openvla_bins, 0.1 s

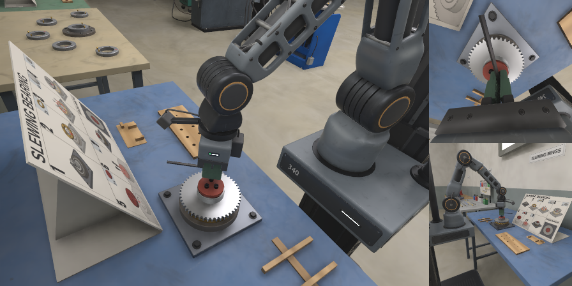R -4 55 520, -10 77 63, 11 -62 77, 5. Base. Camera 482, 8 -77 -63

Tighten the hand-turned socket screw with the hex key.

128 128 128 127 139 136 1 128 128 128
